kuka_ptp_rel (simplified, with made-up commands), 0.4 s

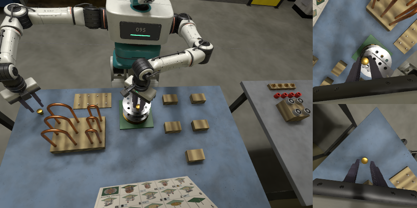R joints 114 81 -121 90 93 -82 -34, 410 -528 69, 0 0 -100, -66 75 0, 37. L joints 102 5 -90 72 101 -94 -153, 489 -20 185, 0 0 -100, -64 -77 0, 26. Torso joints 327. Base. Camera 898 -77 872, -52 18 -84, 11 98 15

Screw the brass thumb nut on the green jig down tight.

L: PTP_REL {A1 -0.07, A2 0.14, A3 0.10, A4 0.15, A5 -0.05, A6 0.08, A7 -0.50}
L: GRIP(36.7)
